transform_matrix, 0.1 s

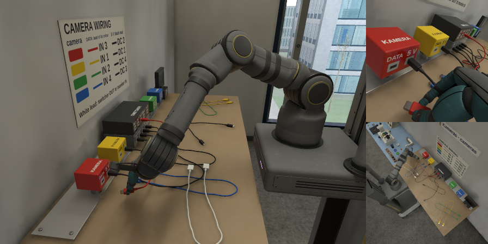R 536 220 55, 37 9 -93, 27 -96 1, 2, tips 13 29 104, 13 49 106, 6 38 53. Base. Camera 315 740 495, 13 -90 -41, -99 -14 1
matrix: 0.889 0.275 0.367 0.536 0.260 -0.961 0.091 0.220 0.378 0.015 -0.926 0.055; gripper: 0.002; thumb: 0.013 0.029 0.104; index: 0.013 0.049 0.106; middle: 0.006 0.038 0.053
base: 0.000 0.000 0.000

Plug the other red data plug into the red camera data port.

matrix: 0.936 0.074 0.345 0.552 0.081 -0.997 -0.004 0.216 0.344 0.032 -0.938 0.063; gripper: 0.000; thumb: 0.015 0.042 0.100; index: 0.015 0.037 0.101
